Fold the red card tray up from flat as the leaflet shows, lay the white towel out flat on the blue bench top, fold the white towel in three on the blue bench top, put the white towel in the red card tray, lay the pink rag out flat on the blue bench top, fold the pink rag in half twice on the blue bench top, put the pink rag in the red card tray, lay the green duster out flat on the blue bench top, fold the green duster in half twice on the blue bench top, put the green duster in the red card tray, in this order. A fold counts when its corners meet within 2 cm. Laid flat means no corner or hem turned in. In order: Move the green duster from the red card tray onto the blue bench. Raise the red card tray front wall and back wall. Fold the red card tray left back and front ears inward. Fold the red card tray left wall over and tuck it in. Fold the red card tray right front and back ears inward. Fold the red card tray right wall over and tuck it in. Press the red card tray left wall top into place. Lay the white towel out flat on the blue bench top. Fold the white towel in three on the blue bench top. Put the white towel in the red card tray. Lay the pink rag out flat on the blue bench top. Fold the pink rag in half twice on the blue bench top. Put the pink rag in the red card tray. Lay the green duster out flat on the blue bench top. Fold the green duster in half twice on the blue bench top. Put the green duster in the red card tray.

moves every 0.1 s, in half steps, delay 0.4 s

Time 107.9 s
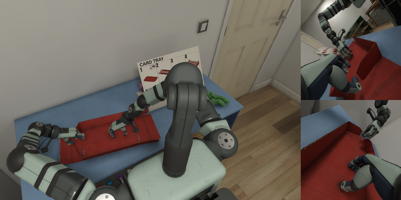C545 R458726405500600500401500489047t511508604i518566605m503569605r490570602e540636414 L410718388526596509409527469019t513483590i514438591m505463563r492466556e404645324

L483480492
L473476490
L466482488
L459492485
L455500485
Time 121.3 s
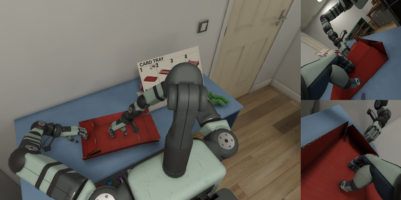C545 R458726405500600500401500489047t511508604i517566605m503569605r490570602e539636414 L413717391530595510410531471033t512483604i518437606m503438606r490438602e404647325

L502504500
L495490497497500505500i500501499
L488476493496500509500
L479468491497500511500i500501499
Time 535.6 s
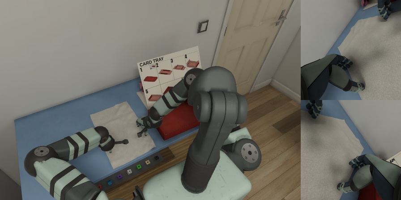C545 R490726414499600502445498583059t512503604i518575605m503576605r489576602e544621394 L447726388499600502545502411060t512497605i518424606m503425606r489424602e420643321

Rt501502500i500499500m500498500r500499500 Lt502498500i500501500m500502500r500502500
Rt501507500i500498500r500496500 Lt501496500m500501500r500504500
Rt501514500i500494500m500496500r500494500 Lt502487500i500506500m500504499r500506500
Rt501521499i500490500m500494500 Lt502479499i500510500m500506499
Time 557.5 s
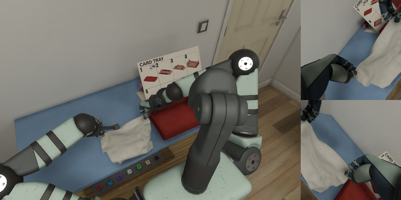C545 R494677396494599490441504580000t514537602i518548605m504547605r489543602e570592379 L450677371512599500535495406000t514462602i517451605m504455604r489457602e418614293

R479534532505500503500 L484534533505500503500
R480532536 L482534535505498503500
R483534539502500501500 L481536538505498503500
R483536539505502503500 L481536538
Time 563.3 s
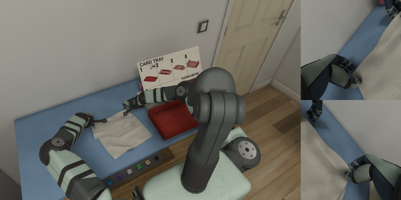C545 R466723446489599505443489582000t514537602i518548605m504547605r489543602e538637396 L420723422503599512538510408037t512485605i518436605m503436605r489435602e426645330

hold
L501496498500500502500
L505486495504500507500
L508476490509498512500e491492488
L509472487510498514500
L511474485507498513500
L520488481
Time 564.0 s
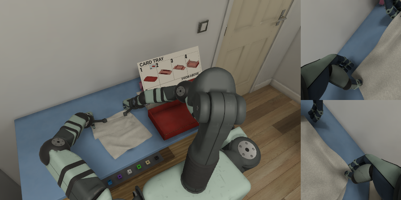C545 R466723446489599505443489582000t514537602i518548605m504547605r489543602e538637396 L420723422502599512538511408042t512488605i518433605m503434605r489433602e426644330

R502500500 L529504474502500501500
L532510471
L528512472
L518518483
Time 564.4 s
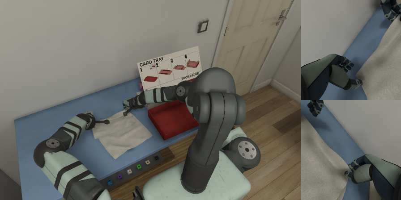C545 R466723446489599505443489582000t514537602i518548605m504547605r489543602e538637396 L422717420492598518538520410042t512488605i518433605m503434605r489433602e423641326

L509524494e501520506
L504524499
L502520500
L502512500
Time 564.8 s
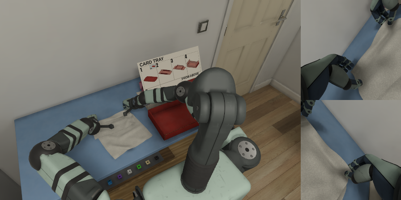C545 R466723446489599505443489582000t514537602i518548605m504547605r489543602e538638395 L428720414492598519538521410042t512488605i518433605m503434605r489433602e422641325

hold
Lt501500500
hold
Lt501501500
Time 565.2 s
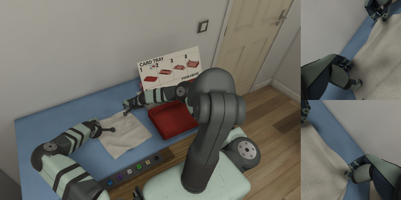C545 R466723446489599505443489582000t514537602i518548605m504547605r489543602e538638395 L428724414492598519538521410042t512488605i518433605m503434605r489433602e422644325

L507506494
L512506491
L514506488t502502500
L513504486
L513504486t502504500
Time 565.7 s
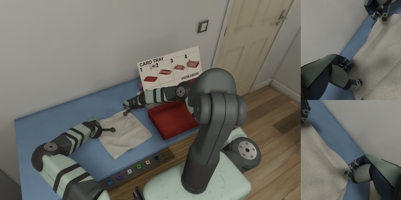C545 R466723446489599505443489582000t514537602i518548605m504547605r489543602e538638395 L428725414493598519538520410041t512488604i518433605m503434605r489433602e422644325

L513504486t502505500
L515504486t502506501
L515504486
L516504488t501506501
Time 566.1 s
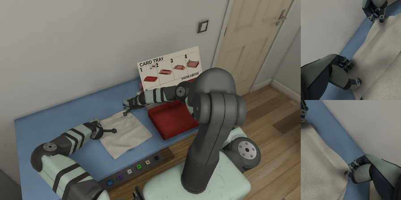C545 R466723446489599505443489582000t514537602i518548605m504547605r489543602e538638395 L431725412492598519538521410039t512485604i518433605m503434605r489433602e422643325

L516504488t501507501
L510504491
hold
L503506495t501506500
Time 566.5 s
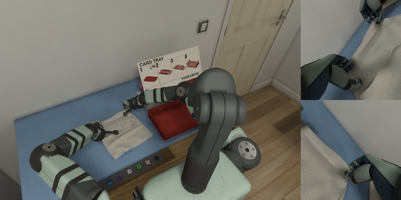C545 R466723446489599505443489582000t514537602i518548605m504547605r489543602e538638395 L433725410492598519538521410040t513486604i518433605m503434605r489433602e422643324

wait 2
L505494495t501507500i500499500m500499500r500499500
L505482495t501508500i500498500m500498500r500498500e497496497
L503470497500500502500
L500470500498500500500t499498500
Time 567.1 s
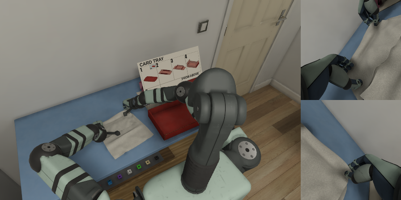C545 R466723446489599505443489582000t514537602i518548605m504547605r489543602e538638395 L434725409492598519538521410042t513488605i518433605m503434605r489433602e422643324

L493478514493502498500t499496500
L486488526486502495500t499495500
L483492529484502494500
L482494527484504494500
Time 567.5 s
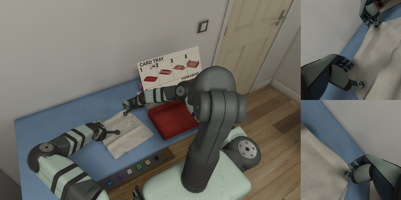C545 R466723446489599505443489582000t514537602i518548605m504547605r489543602e538637396 L435721409492598519538520410050t514495605i518432605m503432605r489432602e421640323

L482494527484504494500
L485494524484502494500
L493496514
hold
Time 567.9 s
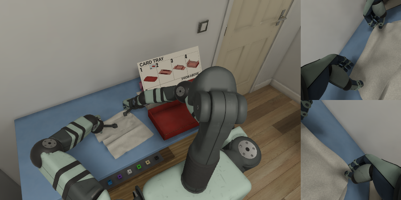C545 R466723446489599505443489582000t514537602i518548605m504547605r489543602e537637395 L431718414496600509537509407046t513490605i518432605m503432605r489431602e425639328

L501498498500500500500
hold
hold
L502498500
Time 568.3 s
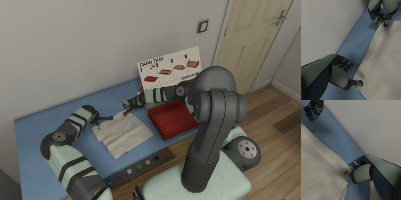C545 R466723446489599505443489582000t514537602i518548605m504547605r489543602e538637396 L429718418500600500535500406046t513490605i518432605m503432605r489431602e429639332

hold
L503504497498498500500
L502516493498494500500
L504524491498492499500
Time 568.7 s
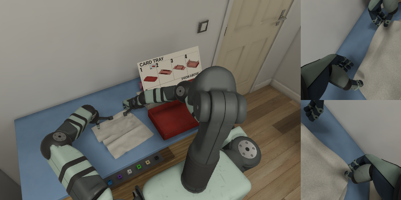C545 R466723446489599505443489582000t514537602i518548605m504547605r489543602e538637396 L429718418500600500535500406046t513490605i518432605m503432605r489431602e429639332

L503526489495492497500
L504524491496492499500
L505520495
L503518497
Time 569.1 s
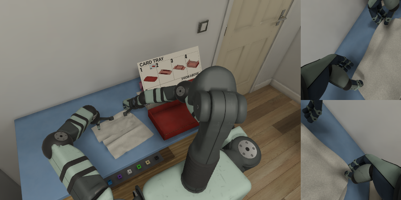C545 R466723446489599505443489582000t514537602i518548605m504547605r489543602e538637396 L429721417501600498539498408046t513490605i518432605m503432605r489431602e429640333

L501516498
L501512498
hold
Lt500498500i500501500m500501500r500502500
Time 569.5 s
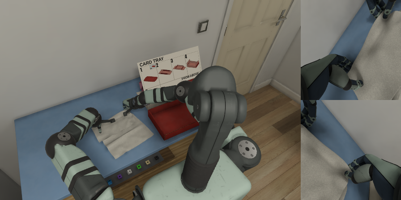C545 R466723446489599505443489582000t514537602i518548605m504547605r489543602e538637396 L429726416501600496542496409046t513490605i518432605m503432605r489431602e430643335

Lt500497500i500502500r500504500
Lt500490499i500506500m500503500r500506500
Lt501483497i500509499m500504499
Lt501482497i500510499m500505499r500504500
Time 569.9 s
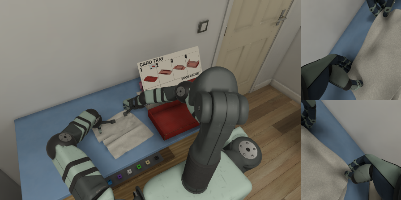C545 R466723446489599505443489582000t514537602i518548605m504547605r489543602e537638396 L429726417501600497542497409045t513490605i518432605m503432605r489432602e430643335

Lt501485497i500512498m500506499r500504500
Li500510499m500506500r500505500
Lt500497499r500505500
Lt500500501m500503500r500505500
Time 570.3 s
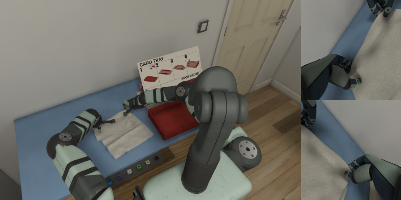C545 R466723446489599505443489582000t514537602i518548605m504547605r489543602e537638395 L429726417501600498542497409028t513477603i518437605m503436604r489437602e430643335

Lt500502501m500502500r500505500
Lt500501501i500503500m500502500
Lt500499500i500504500m500503500r500503500
Lt500497500i500505500
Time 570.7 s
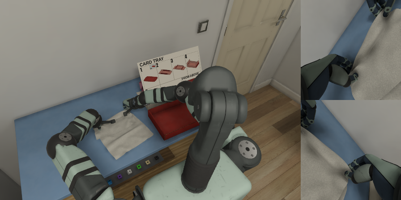C545 R466723446489599505443489582000t514537602i518548605m504547605r489543602e538637396 L429727417501600497542497409014t514470601i518445604m503442604r489443602e430643335

Lt500493498i500507499m500504500r500502500
Lt500492498i499507499m500504500r500502500
Lt500493498i499506499m500504500r500502500
Lt501493498i499506498m500504499r500503500
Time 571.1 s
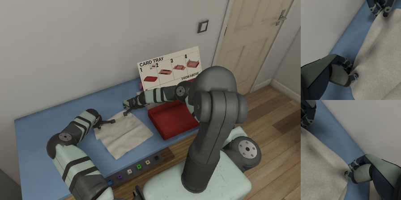C545 R466723446489599505443489582000t514537602i518548605m504547605r489543602e538637396 L429727417501600497542497409012t514470602i518446604m503445604r489447602e430643335

Lt501493498i500507498m500504499r500503500
hold
Lt501492497
Li500507498m500504499r500502500
hold
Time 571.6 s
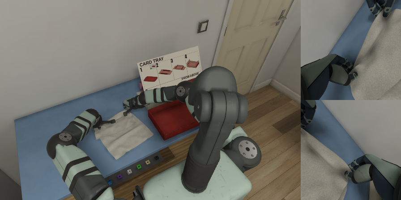C545 R466723446489599505443489582000t514537602i518548605m504547605r489543602e538637396 L429727417501600497542497409005t513466602i517450604m503448604r489450602e430643335

hold
Lt501492497i499508498
hold
Lt500491497r500501500
Lm501504499
hold
Li500508498r500501500
Lt501490496i500509497r500502500
hold
Lm500504498
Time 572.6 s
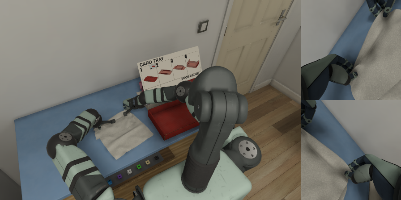C545 R466723446489599505443489582000t514537602i518548605m504547605r489543602e538637396 L429726417501600497542497409003t513466602i517451605m504450605r489454603e430643335

L502504493e500512500
L501500496
L501496496m500504499
L501492496
L494486501
L489480505t501489496
L485480508
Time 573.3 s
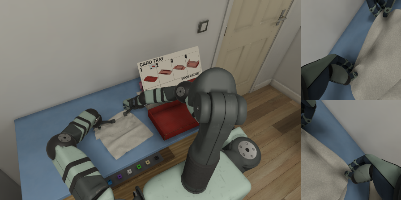C545 R466723446489599505443489582000t514537602i518548605m504547605r489543602e538638395 L429726417501600497542496409003t513466602i517451605m504450604r489455603e430644335

L487484507m500505498
L493490504i500509497
Lr500501500
hold
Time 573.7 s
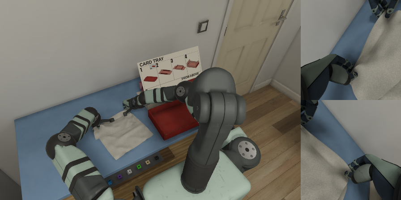C545 R466723446489599505443489582000t514537602i518548605m504547605r489543602e538637395 L427724418501600496542496409003t513466603i517451605m504450605r489455603e430643335

Li499509497
L500500498
R502502500 L494506501
R500504502 L491512504
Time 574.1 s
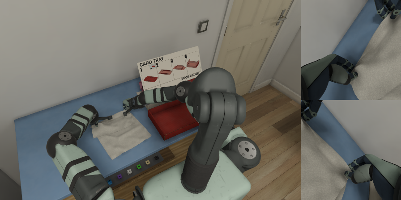C545 R466723446489599505443489582000t514537602i518549605m504547605r489543602e538638395 L426722419501600496542496409003t514467603i518452605m504451605r489456603e431642335

R500502502t500508497i499492497m500497498r500502500 L493508504t500492497i499506498m500503499r500499500
R501498504t499499500i500497499m499501499r500505500 Lt499500500i500501499m499500500r500495500
Rt499489502i500504500m499507500r500507500 Lt499508501i500495500m500495500r500490500
R502496501t498487502i500506500m500508501r500510500 Lt499509501i500494500r501490500
Rt498486502i500507500r500508500 L500498498t499509501m500495500r501492500
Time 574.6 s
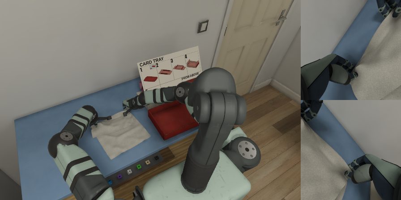C545 R465724446489599505443489582000t514537602i518549605m504547605r489543602e537639395 L424724420501600496542496409003t514467603i518451605m504451605r489456603e432644336

R500498498t499494501i500503501 L502498500t500504501m500498501r500497500
Lt500501500
Rt500499500i500501500m500502500r500502500 Lt500501500i500498500m500498500r500498500
Rt500497500i500504500m500504500r500505500 Lt500503500i500496500m500497500r500496500
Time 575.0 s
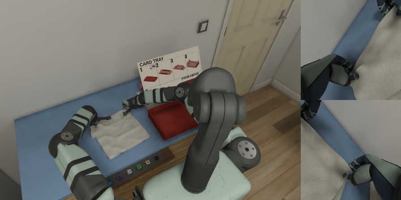C545 R465724447489599505443489582015t513526604i518554605m504554605r489552602e537639395 L424724420501600496542496409016t512475604i517446605m504446605r490446602e431644336

R502498500r500504500 Li500497500
L502498500m500498500
Ri500501500
hold
Rr500501500 Lt500502500i500499500m500499500r500499500
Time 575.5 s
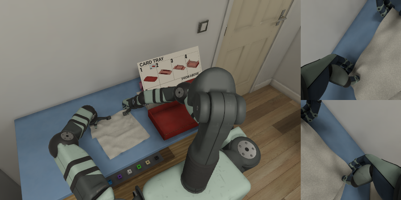C545 R465724447489599505443489582022t512522605i518557605m504557605r489557602e537639395 L424724420501600496542496409022t512478604i517443605m503443605r490442602e432644336

Rt501496500i500504500m500504500r500504500 Lt501505500i500495500m500495500r500496500
Rr500504500
Li500497500m500497500
Rt500498500 Lt500501500
hold
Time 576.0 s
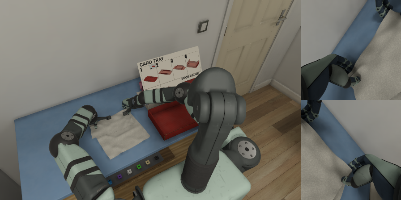C545 R465724447489599505443489582026t512520605i518559606m504559605r489560602e537639395 L424724420501600496542496409028t512481604i517441605m503441605r489440602e432644336

Lt500501500i500499500m500499500r500499500
Rt500496500i500504500m500504500r500504500 Lt500504500i500496500m500496500r500496500
Rt500495500m500505500r500505500 L502498500
Rt500496500
Lt500502500
hold
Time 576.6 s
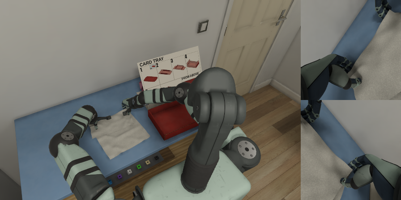C545 R465724447489599505443489582034t513516605i518563606m504563605r489563602e537639395 L424724420501600496542496409036t513485604i517436605m503436605r489436602e432644336

Rt500499500i500501500 Li500499500m500499500r500499500
R502498500t500496500i500505500m500504500r500504500 Lt500504500i500495500m500496500r500495500
R500498500 L501500498t500504500m500495500
Rt500496500 Lt500504500
Rt500498500
hold
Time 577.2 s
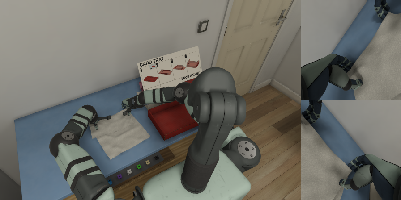C545 R465724447489599505443489582042t513512605i518567606m504567605r489568602e537639395 L424724421501600496542496409042t513488604i518433605m503433605r489433602e432644336

R503496497 L503494497
R503480497 L503482497
R501462498 L503466497
R501454496 L505460495
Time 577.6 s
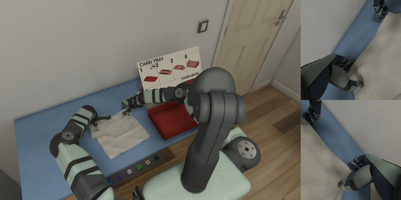C545 R465724448489599505443489582050t512508605i518571606m504571605r489571602e537639395 L424724421501600496542496409051t513492604i518429605m503429605r489428602e432644336

R505456488 L508460490
R525462469499496494500e523460502 L522464466504496501500
R549466449497494488500 L540468438507492502500
R558466436499492488500 L549468424507492504500e467474452
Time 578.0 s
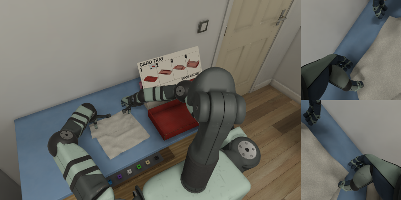C545 R465718447489599505443489582051t512508605i518571606m504571605r489571602e538635395 L424719420501600496542496409051t513492604i518429605m503429605r489428602e431640335

R559468432499492488500 L549468424507492504500
R554486435498494492500 L552482429505492503500
R549504440497494497500 L556498434500494500500
R547514441498494499500 L555508439498496499500
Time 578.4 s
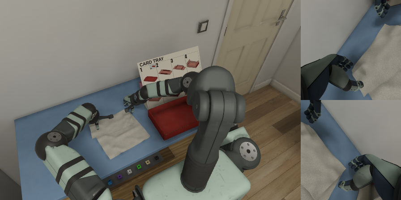C545 R473710438495600504439493579051t512508605i518571606m504571605r489571602e545622395 L431711410499600501546501411051t513492604i518429605m503429605r489428602e425634327

R547512439 L555508439498496500500e501498504
R548510438500496500500 L556508434498496500500
R547508443500496498500 L552506437498496499500
R532504463 L534504463
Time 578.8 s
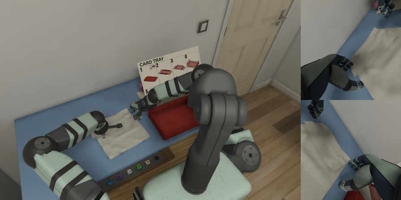C545 R484710424498600503436497576051t512508605i518571606m504571605r489571602e552614394 L442710395499600503550503413051t513492604i518429605m503429605r489428602e423630322

L512500489
L502500500
hold
R500500498500498500500
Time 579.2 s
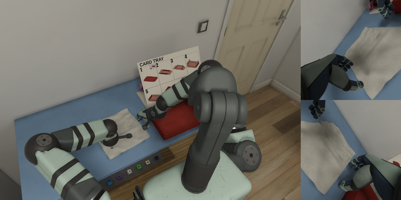C545 R493711413499600503434497575051t512508605i518571606m504571605r489571602e556611393 L452711383499600502552503415051t513492604i518429605m503429605r489428602e425628324

hold
R503498497 L503496495
L503498495
hold
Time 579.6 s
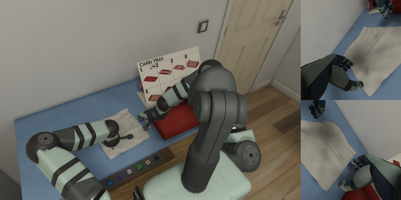C545 R493712413499600503434497575051t512508605i518571606m504571605r489571602e556611393 L452712384499600502552502415051t513492604i518429605m503429605r489428602e425628325

hold
hold
hold
R501520496500502500500t500501500i500499500 L499520494t500499500i500501500m500501500r500501500
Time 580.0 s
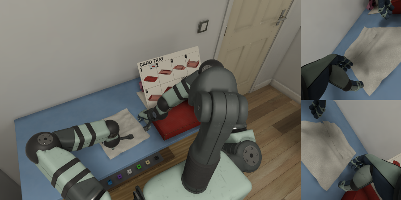C545 R493712413499600503433497575051t512508605i518571606m504571605r489571602e556611393 L452711383499600502552502415051t513492604i518429605m503429605r489428602e425628325

R500542494500504500500m500499500r500499500 L492542492m500502500
R498552492500506500500t500503500e477544516 L489550490
R496550491t501509500i500496500m500497500 L489550490i500501500m500501500
R500538492500502502500t500501500i500499500m500499500 L494538493
R501526496t500498500 L499526496
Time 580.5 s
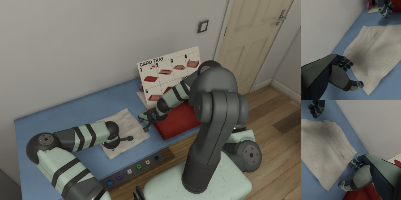C545 R493716412499600502435497576050t512508605i518571606m504571605r489571602e554614394 L452716382499600502552502415050t513492604i518429605m503429605r489429602e424631325

R501520496 L503520497
R501518498500500500500i500501500 L503518497
R501512498 L502510500
hold
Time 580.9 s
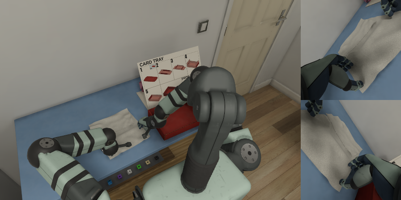C545 R492725411498600502436497577045t513511605i518569606m504569605r489570602e550621397 L450725381499600502552502415049t513492604i517430605m503430605r489429602e423637325

Rt501502500i500499500m500499500r500497500 Lt501498500i500501500m500501500r500503500
Rt501509499i500495499m500497499r500493500 Lt501492500i500505500m500503500r500507500
Rt502516498i499491499m500495499 Lt502485499i500508500m500504499
Rt502518498i499491499m500494499r500495500 Lt502481498i500510499m500506499
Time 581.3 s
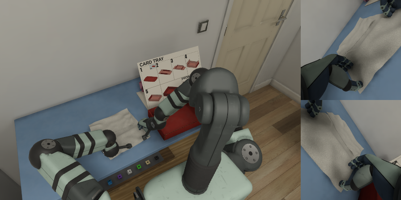C545 R492726411498600502436497577047t512510604i518569606m504569605r489570602e549622397 L450726381499600502552502415048t512491604i517430605m503430605r489429602e423638325

Rt502517497i500492499m500494499r500496500 Lt502481497i500509499m500506499r500504500
Rt501509499m500495500r500495500 Lt501488498m500506500r500505500
Rt501503500i500498500m500497500 Lt501495500i500504500m500505500r500506500
Rt500495502i500502501m500500501r500500499 Lt500501501i500501500r500506500
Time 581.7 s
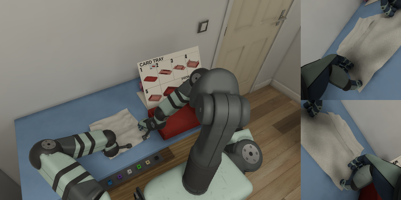C545 R492727411499600502436498577032t512519603i517562605m504565605r489564602e549622397 L450726381499600501552502415035t512483604i517437605m503434605r489436602e423638325

Rt500489502i500505501m500503501r500504500 Lt500504502m500502501r500505500
Rt499487502i500506501 Lm500502501r500504500
Rt499486502i500506501m500503501 Lt499505502i500500501
Rt499486502i500505501m499503501 Lr500502500
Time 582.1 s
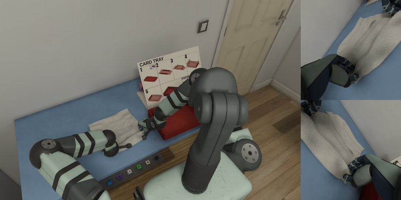C545 R492727411498600503436497577019t513528602i517558604m504561604r489560602e549623397 L450727382499600502552503415018t513472602i517443604m503440604r489442602e423638325

Rt500486502r500501500 Lt499505501m500502500r500502500
Rt500486502 Lr500502500
Rt500496502i500499500m501500500r500497500 Lr500501500
Rt501505500i500495499m501498499r500494500 Lt500507501i500498500m500499500r500496500
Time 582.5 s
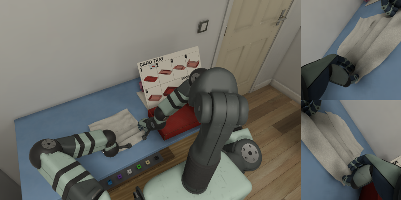C545 R492727412498600503436496577029t513521603i517564605m504563605r489564602e549623397 L450726382499600503552503415018t513472603i517443605m503441605r489446602e423638325

Rt501512498i500491498m500496499 Lt500509501i500496500m500497500r500492500
Rt502516496i500490498m500495499 Lt500509501i500495500r500491500
Rt501512497 Lt500510501m500497500
Rt501504500i500497500m500497500r500498500 Lt500510502i500496501m500498501
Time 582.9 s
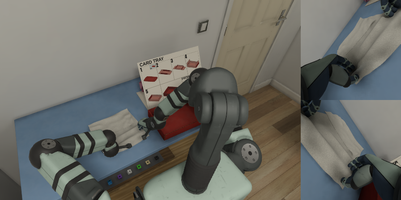C545 R492726411498600502436497577032t512519604i517564606m504564605r489561602e549622397 L450726382499600503552503415019t513474603i517443605m503442605r489447602e423638325

Rt500498502i500500501r500497500 Lt500510502m500498501
Rt499495502m500500501r500497500 Lt500510502
Rt499495502i500502501 Lt500503501i500501500r500503500
Rt499492502i500503501m500501501r500501500 Lt500495500i500506499m500502500r500506500
